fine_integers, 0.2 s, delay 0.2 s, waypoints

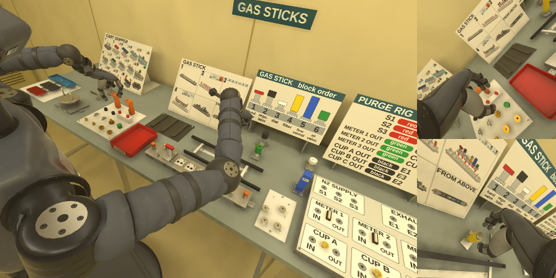R 734 -71 970, -1 0 -100, 100 0 -1, 40, tips 15 19 124, 24 74 125, 6 74 125, -10 40 66, -22 39 60. L 401 391 1034, -1 0 -100, -100 0 1, 43, tips 15 -18 125, 23 -76 126, 6 -75 125, -10 -40 66, -21 -39 59. Base. Camera 117 -455 1520, 56 49 -66, 71 -70 8
73387,-7084,96968,-22147,-22237,129,4023,1536,1916,12415,2377,7431,12525,591,7447,12506,-1019,4009,6597,-2176,3873,5981,40056,39068,103398,22215,-22160,-75,4275,1499,-1770,12464,2334,-7558,12584,606,-7531,12524,-981,-4026,6599,-2102,-3936,5920,0,0,0

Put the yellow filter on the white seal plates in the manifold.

73979,-7257,96092,-22261,-22289,58,4011,1546,1908,12416,2374,7435,12523,588,7450,12502,-1030,4071,6515,-2148,3872,5978,40034,39059,103415,22135,-22243,-32,4334,1434,-1830,12474,2423,-7596,12587,601,-7465,12535,-983,-4025,6597,-2074,-3933,5925,0,2,2
